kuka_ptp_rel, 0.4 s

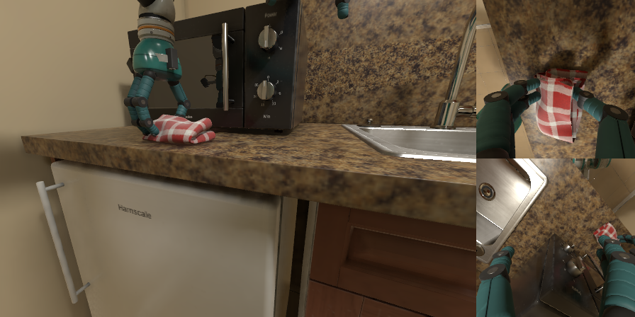R joints 158 0 107 87 57 104 34, 480 -299 1149, 0 0 -100, 0 100 0, 126, tips 0 -75 146, 12 74 147, -12 74 147. L joints 129 23 -91 53 -69 88 2, 581 -46 937, -2 2 -100, 60 -80 -2, 46, tips 0 32 144, 12 -31 146, -12 -31 146. Torso joints 396. Camera 183 -36 970, 89 -38 -26, -39 -92 0

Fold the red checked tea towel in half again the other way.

R: PTP_REL {A1 -0.02, A2 0.01, A3 0.00, A4 -0.05, A5 0.02, A6 0.01, A7 0.04}
L: PTP_REL {A1 0.12, A2 -3.52, A3 -0.33, A4 -6.20, A5 0.18, A6 2.56, A7 -2.33}
L: GRIP(30.9)
L: SET_thumb({thumb_x 0.0, thumb_y -2.7, thumb_z -0.7})
L: SET_index({index_x 0.0, index_y 3.6, index_z -0.7})
L: SET_middle({middle_x 0.0, middle_y 3.0, middle_z -0.8})
